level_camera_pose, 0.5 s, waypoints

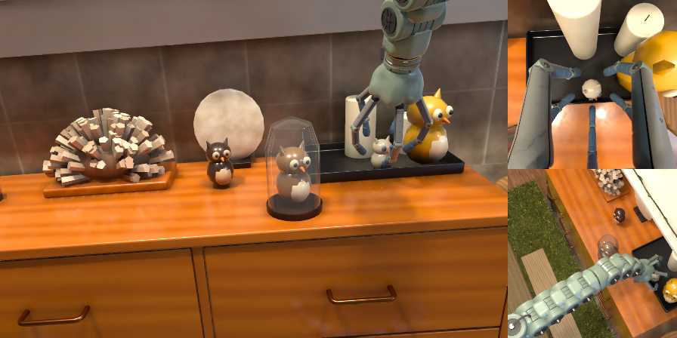R 252 272 805, 3 88 47, 56 37 -74, 77, tips 0 -45 191, 43 -14 191, 26 36 192, -26 36 191, -43 -14 192. Camera 1152, -3 36 93, 100 7 0
R563568451503588547556537426077t500500500i500500500m500500500r500500500l500500500

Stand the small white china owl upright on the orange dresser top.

R563570451503588547556537426077m500499500l501500500
